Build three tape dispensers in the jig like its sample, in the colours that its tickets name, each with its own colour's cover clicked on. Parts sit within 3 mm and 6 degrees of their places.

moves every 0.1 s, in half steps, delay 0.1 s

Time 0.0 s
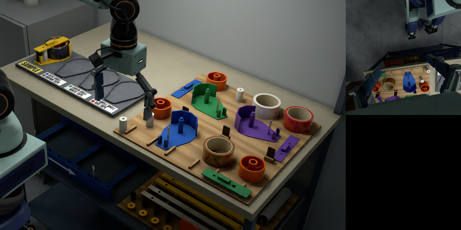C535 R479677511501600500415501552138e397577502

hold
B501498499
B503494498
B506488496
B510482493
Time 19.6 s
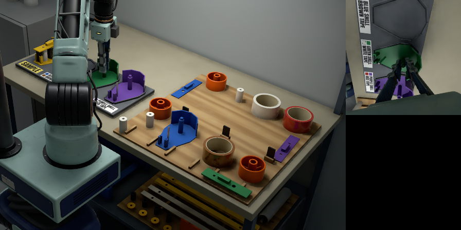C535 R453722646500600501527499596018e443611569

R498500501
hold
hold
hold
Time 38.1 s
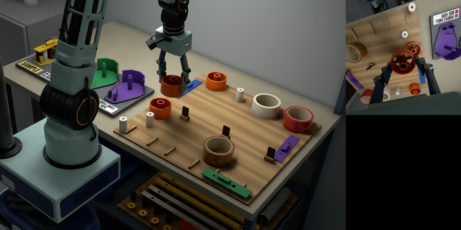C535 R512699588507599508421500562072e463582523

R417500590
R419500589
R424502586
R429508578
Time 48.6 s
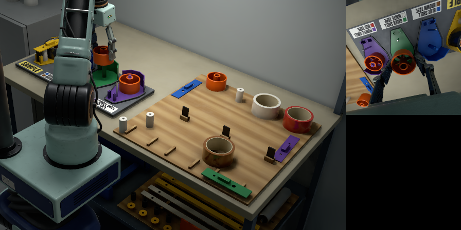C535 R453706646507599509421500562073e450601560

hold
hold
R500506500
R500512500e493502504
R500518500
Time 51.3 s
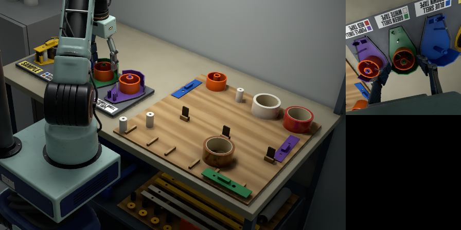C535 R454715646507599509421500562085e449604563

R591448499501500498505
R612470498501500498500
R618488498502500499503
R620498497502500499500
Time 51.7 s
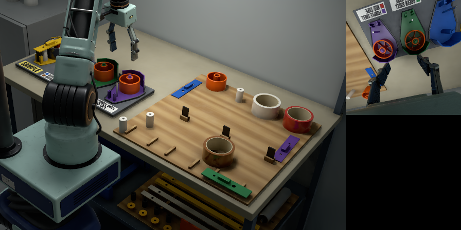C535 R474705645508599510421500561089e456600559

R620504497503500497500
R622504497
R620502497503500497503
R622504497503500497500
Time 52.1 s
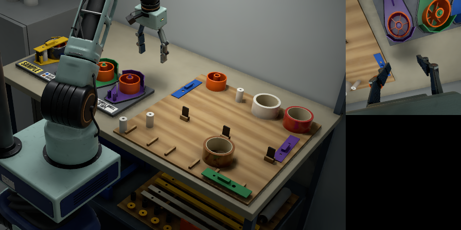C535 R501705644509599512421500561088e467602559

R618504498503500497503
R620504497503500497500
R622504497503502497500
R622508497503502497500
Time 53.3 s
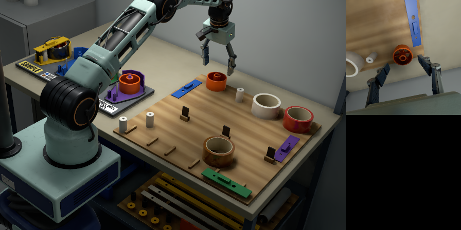C535 R557713642512598516421500561094e497625563

hold
hold
hold
R499510498
R499524496
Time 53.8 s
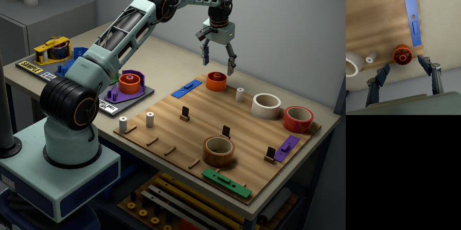C535 R557713642513598516421500561094e497625563

R499542496
R500550500
R500544500
R500532500
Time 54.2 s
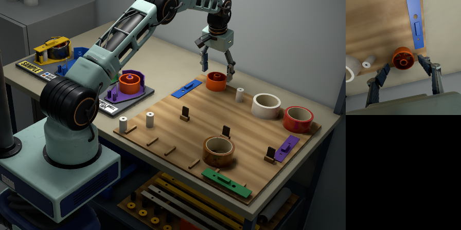C535 R557721642512598516421500561094e497627563

R500514500
hold
hold
R500500500502500499460
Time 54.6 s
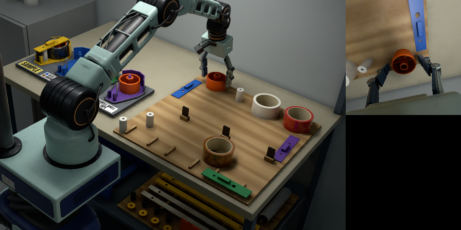C535 R557725642512598516421500561094e498629564

R500500500502500499460
R500498500500500500460
R500500500500500500460
R500500500500500500490
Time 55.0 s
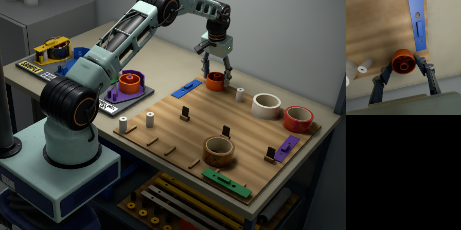C535 R557725642513598517421500561074e498629564

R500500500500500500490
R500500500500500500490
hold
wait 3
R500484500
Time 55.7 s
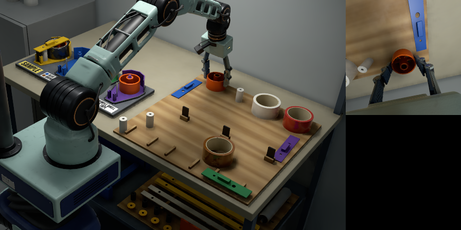C535 R557725642513598517421500561073e498628564

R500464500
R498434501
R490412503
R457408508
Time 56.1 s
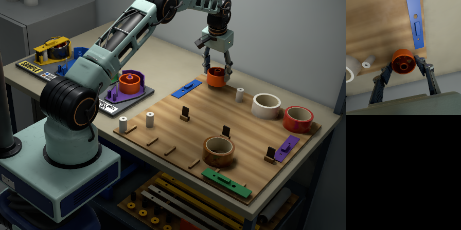C535 R556717642513598517421500561074e497625562

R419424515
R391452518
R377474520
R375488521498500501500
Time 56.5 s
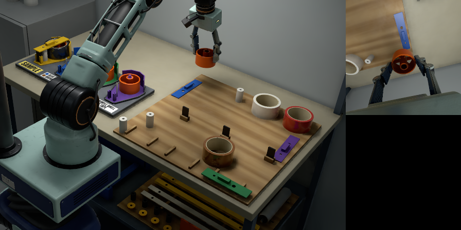C535 R541701645513598518421500561074e487613560

R377494520
R375498521
R375498521
R375498521
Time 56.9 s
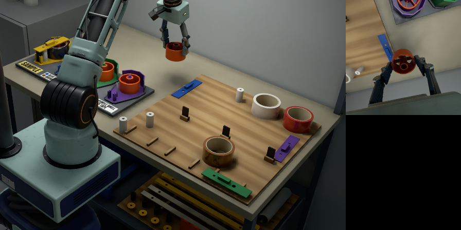C535 R514699650513598517421500562073e473605560

R375498521
R375498521498500501500
R373496521
R375498521
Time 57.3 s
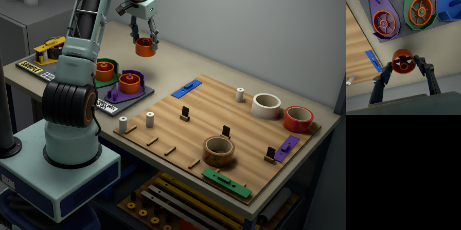C535 R486699654513598517421500562073e460603561

R375498521
R377498522
R379500520
R386504517
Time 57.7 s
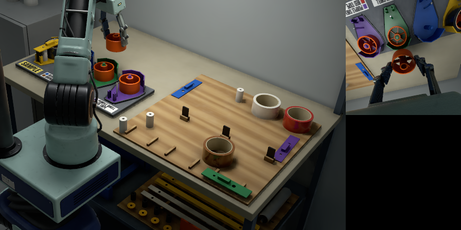C535 R459698659513598516421500562073e448605564

R395508517
R403518517
R415528516
R444534509
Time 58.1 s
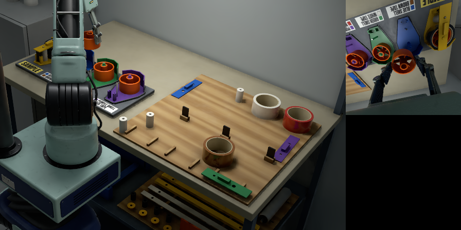C535 R435700663513598516421500562073e437610568

R474530505
R494518502
hold
hold
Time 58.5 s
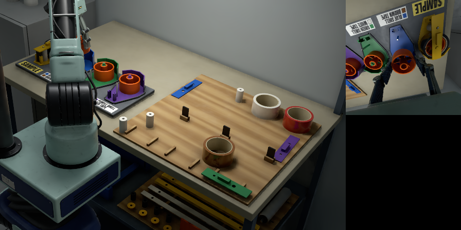C535 R428706665513598516421500562073e434614571

R500498500
hold
hold
R498506499
R498516499
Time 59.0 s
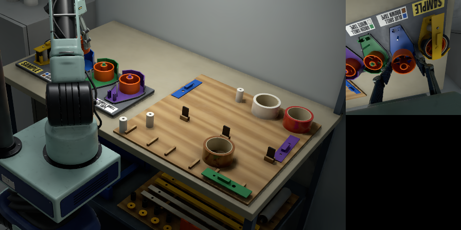C535 R428707665513598517421500562073e434614570

R498528499
R499536498
R499548498
R500556500
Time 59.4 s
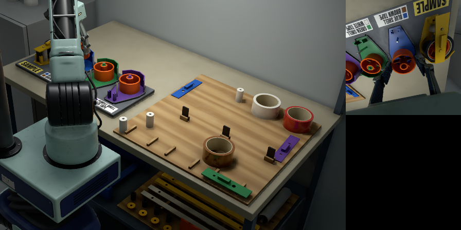C535 R427713665513598517421500562073e433615571

R500546500
R500528500
R499512498
hold
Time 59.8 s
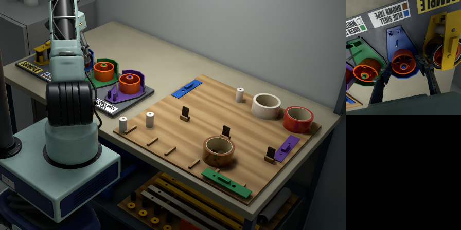C535 R427722665513598517421500562073e433619574

hold
R500498500500500500514
R500498500500500500511
hold
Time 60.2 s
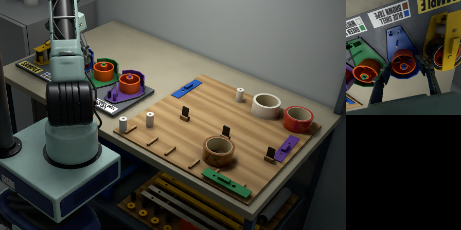C535 R427722665513598517421499562079e433619574

R500500500
hold
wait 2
R500486500
R502468499
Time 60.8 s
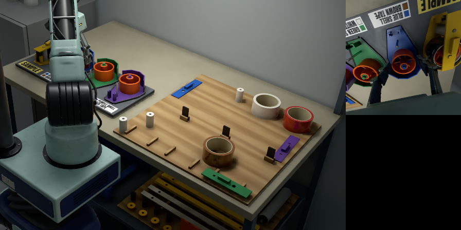C535 R427722665513598517421500562085e433619574

R513442494
R534426486500504500505
R567432473502508499500
R597454462501510498500
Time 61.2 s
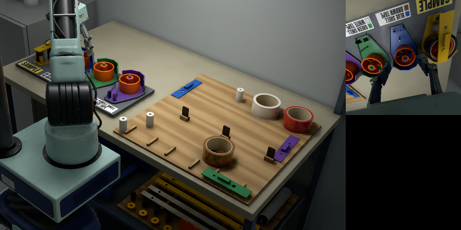C535 R431711663513598517422499562086e435612570

R612478456501510498500
R616492455501512498500
R616500453499512498500
R618502454499512498500
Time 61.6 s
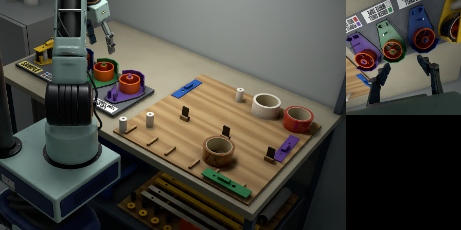C535 R453704654515597518427499568090e443601561

R618502454501512498506
R618500454501512498505
R617502452501510496500
R616504455501510496500
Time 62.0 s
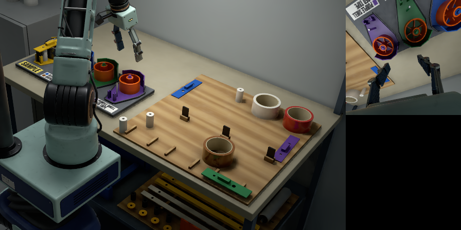C535 R479704643518597518433499574095e452596555

R616502455501512498500
R616502453501512498503
R616502453501512498500
R616502455501512498505
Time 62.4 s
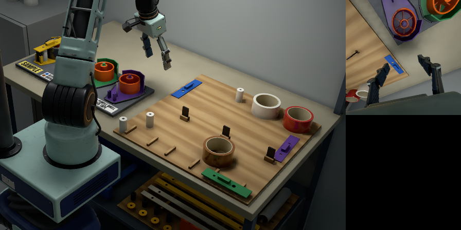C535 R505705633522596517439499580095e461594551

R616502455501512496500
R616502455501512496500
R614502455501512498500
R616502455501512498504
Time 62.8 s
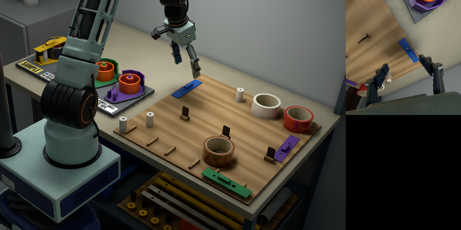C535 R530706623525596516447500585100e470595548

R617502452501512496500
R618502454503512495500
R618502454503512497500
R619502452501512498503
